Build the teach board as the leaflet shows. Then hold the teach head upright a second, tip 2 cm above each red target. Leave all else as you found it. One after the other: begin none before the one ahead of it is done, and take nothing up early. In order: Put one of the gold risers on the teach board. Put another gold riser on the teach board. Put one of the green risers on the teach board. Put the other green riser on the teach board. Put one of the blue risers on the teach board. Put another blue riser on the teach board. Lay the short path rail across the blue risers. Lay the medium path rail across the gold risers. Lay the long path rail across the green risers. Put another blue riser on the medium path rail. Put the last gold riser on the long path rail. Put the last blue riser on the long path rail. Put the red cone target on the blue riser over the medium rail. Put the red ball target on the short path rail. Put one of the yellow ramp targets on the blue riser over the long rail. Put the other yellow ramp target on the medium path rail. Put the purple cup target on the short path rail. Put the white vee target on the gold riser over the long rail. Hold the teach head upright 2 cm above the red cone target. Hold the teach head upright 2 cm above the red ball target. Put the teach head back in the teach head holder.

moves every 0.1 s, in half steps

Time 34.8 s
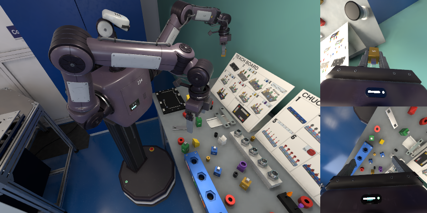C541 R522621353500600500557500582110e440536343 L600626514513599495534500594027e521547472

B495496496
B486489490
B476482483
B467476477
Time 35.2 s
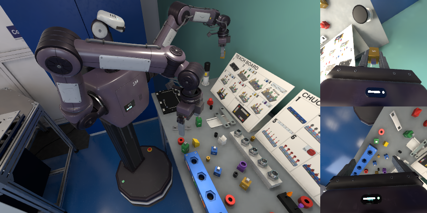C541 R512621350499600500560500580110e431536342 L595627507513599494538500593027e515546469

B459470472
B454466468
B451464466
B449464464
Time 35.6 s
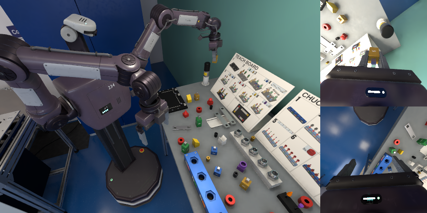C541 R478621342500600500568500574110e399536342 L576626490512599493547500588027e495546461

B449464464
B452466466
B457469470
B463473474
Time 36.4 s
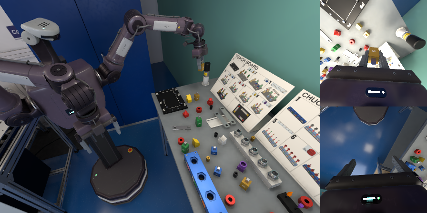C541 R433621337500600500577500564110e352536349 L551626470512599492558500581027e465547452

hold
hold
L491492502
hold
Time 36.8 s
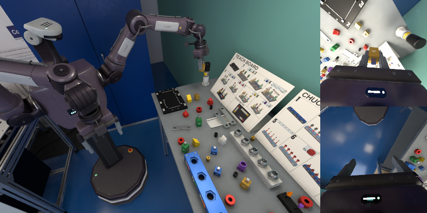C541 R434621337499600500577500564110e352536348 L552627470511599492558500581027e465547452

hold
hold
hold
hold
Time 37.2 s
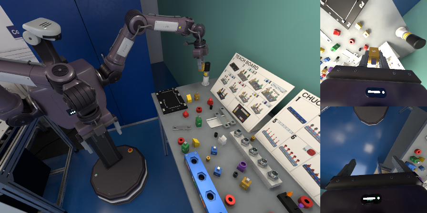C541 R434621337500600500577500564110e352536348 L552626470511599492558500581027e465547452

L494498502
L478500504500504500500
L460506507500510500500
L435518514500518500500
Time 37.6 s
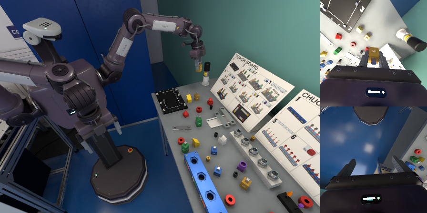C541 R434621337500600500577500564110e352536348 L546628472511599491563500578027e463545450

L416528518500524500500
L406530518500526500500
L403528518500526500500
L403528518500526500500
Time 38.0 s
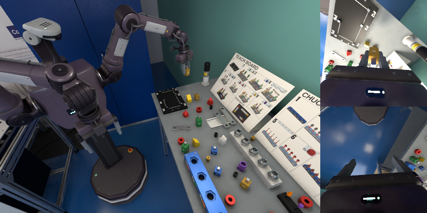C541 R434621337500600500577500564110e352536348 L526635476510599489577500564027e457541442

L406528518501526502500
L407528520501526502500
L407528520500526500500
L406528518500526500500
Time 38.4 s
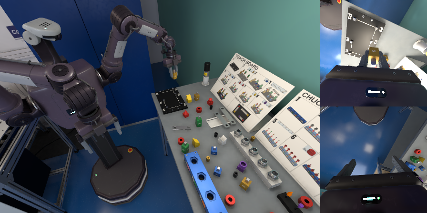C541 R434621337500600500577500564110e352536349 L506642480507599488588499547027e455540435

L405528517501526502500
L405530517501526502500
L408534517500526500500
L422548516500522500500
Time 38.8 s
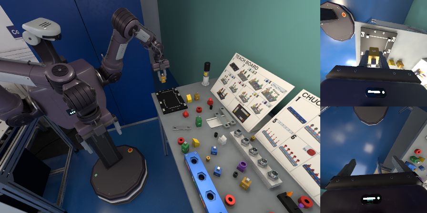C541 R434621337500600500577500564110e352536349 L488648483505599487595499531027e457542431

L441560512500516503500
L468552507
L488534501500502500500
L494516499
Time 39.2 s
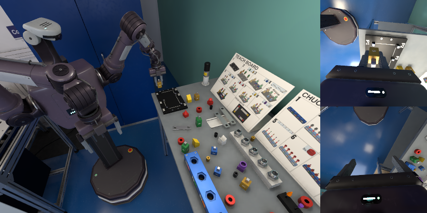C541 R434621337500600500577500564110e352536349 L481660484503599486597500524027e464547433

hold
hold
L498496501
hold
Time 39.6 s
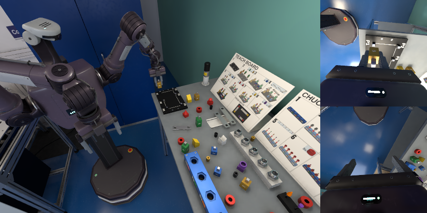C541 R433621337500600500577500564110e352536348 L481660484503599487597500524027e464547434

L498502501
L497508500
L497510500
L496508501
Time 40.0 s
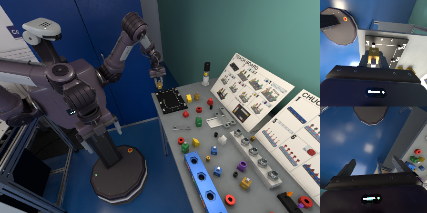C541 R434621337500600500577500564110e352536348 L481662484503599487597500524027e465547434

L496508501
L497510500
L497510500
L497508502
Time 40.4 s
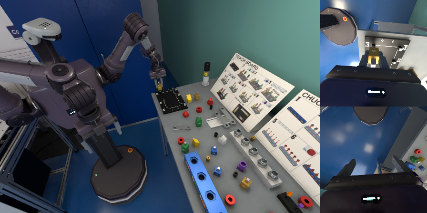C541 R434621337500600500577500564110e352536348 L481665484503599486597500524027e466548435

L496508501
L496510501
L496510501
L497510500
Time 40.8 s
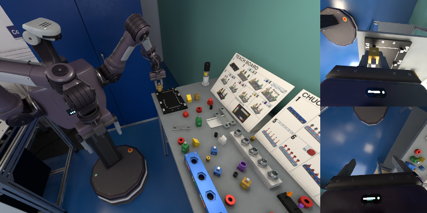C541 R434621337500600500577500564110e352536348 L480667485503599486597500524027e468550437

L497510500
L497510500
L497508500
L497506500
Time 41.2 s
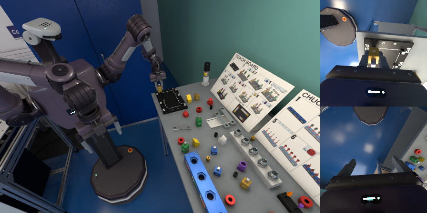C541 R434621337500600500577500564110e352536348 L480670484503599487597500524027e469551438

L497504500
L497504500
L497506500
L497506500
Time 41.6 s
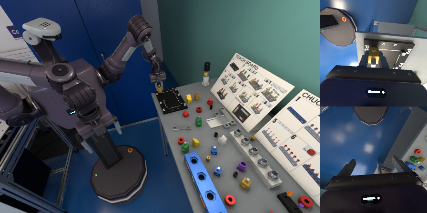C541 R434621337500600500577500564110e352536348 L480672485503599487597500524027e470551438

L497504500
L497504500
L497504500
L497504500
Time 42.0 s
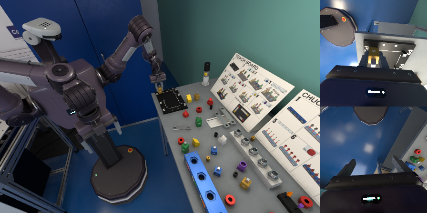C541 R434621337500600500577500564110e352536348 L480673485503599487597500524027e471552439

L497504500
L497504500
L497504500
L497506500
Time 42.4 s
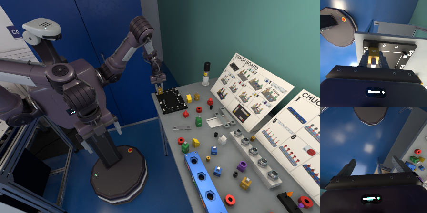C541 R434621337500600500577500564110e352536348 L480674485503599487597500524027e471553440

L497506500
L497504500
L497498500
hold
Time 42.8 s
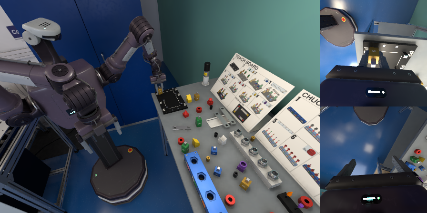C541 R434621337500600500577500564110e352536348 L480675485503599487597500524027e472553440

hold
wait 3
L497500500
L497506500
L497510500
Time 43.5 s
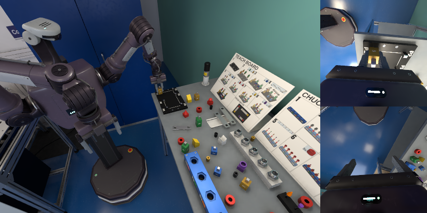C541 R433621336500600500577500564110e352536348 L480675484503599487597500524027e472553440

L497512500
hold
hold
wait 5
L497510500
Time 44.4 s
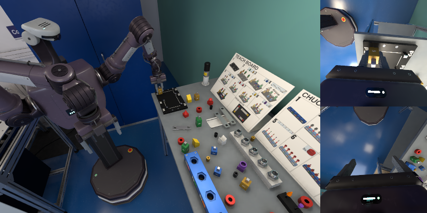C541 R433621337500600500577500564110e352536349 L480675485503599487597500524027e472553440

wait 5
L496506501
L496502501
L496498501
hold
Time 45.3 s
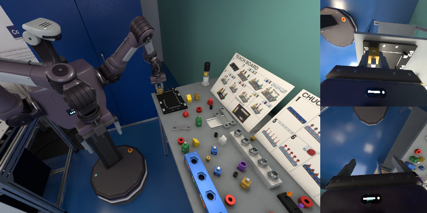C541 R434621337500600500577500564110e352536349 L480675485503599487597500524027e471553440

hold
hold
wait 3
L497496500
L497494500
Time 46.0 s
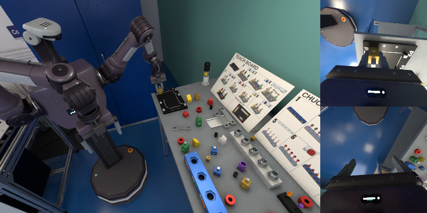C541 R434621337500600500577500564110e352536348 L480675485503599487597500524027e471553440

L497494500
hold
hold
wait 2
L497488500
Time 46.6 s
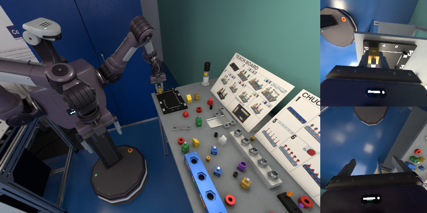C541 R434621337500600500577500564110e352536348 L480674485503599487597500524027e471553440

L497478500
L496476501
L496478501
L497486500
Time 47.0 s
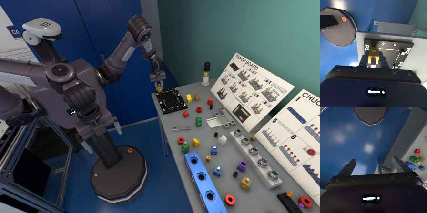C541 R434621337500600500577500564110e352536348 L480670485503599487597500524027e469551438

hold
L498502501
L497508500
L497510500
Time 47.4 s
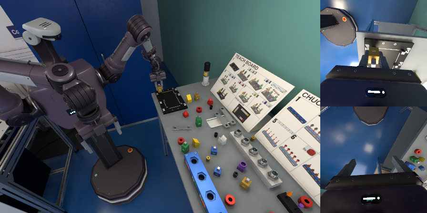C541 R434621337500600500577500564110e352536349 L480670484503599486597500524027e469551438

L497508500
L497508500
L497510500
L496510501
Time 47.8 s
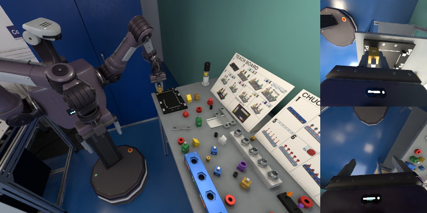C541 R434621337500600500577500564110e352536348 L480673485503599487597500524027e471552439

L496506501
L496504501
L497504500
L497504500
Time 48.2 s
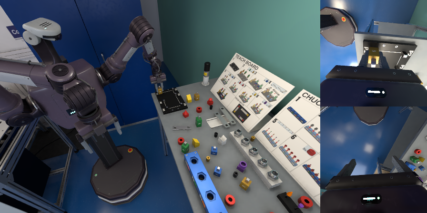C541 R434621337500600500577500564110e352536348 L480674485503599487597500524027e471553440

hold
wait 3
L497502500
L497508500
L497514500
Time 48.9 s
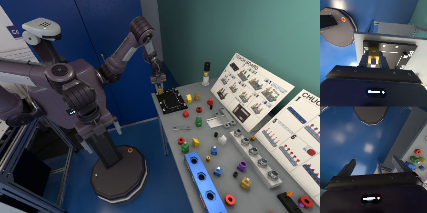C541 R433621336500600500577500564110e352536348 L480675484503599487597500524027e472553440

L497518500
L497522500
L497524500
L497526500
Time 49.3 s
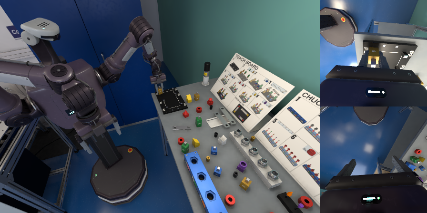C541 R433621336500600500577500564110e352536349 L480675484504599487597500524028e472554441

hold
L497524500
L497524500
L497524500
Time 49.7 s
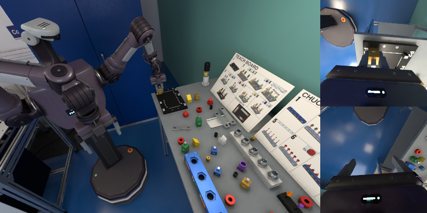C541 R433621336500600500577500564110e352536349 L480676484503599487597500524027e472554441

L497524500
L497524500
hold
hold
L497516500
